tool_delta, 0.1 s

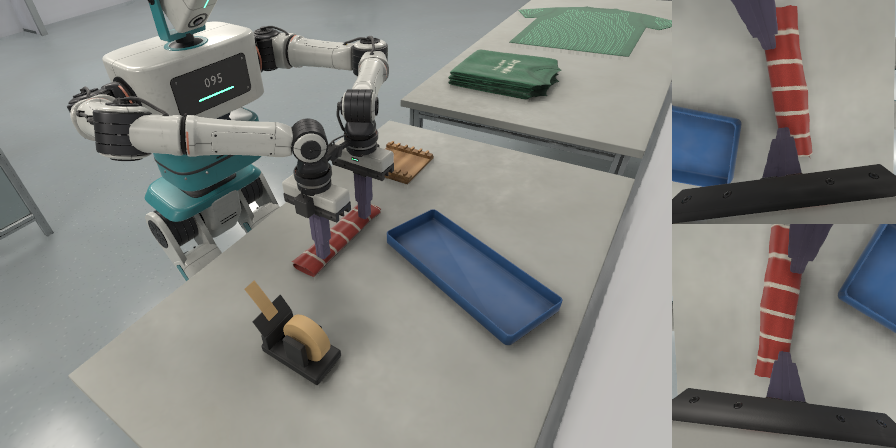R -76 627 682, 0 100 0, 80 0 -60, 0. L 17 627 807, 0 100 0, -80 0 60, 0. Base. Camera 659, -5 63 77, 100 8 0

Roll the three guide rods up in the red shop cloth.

R500492497 L499505497 B500500500
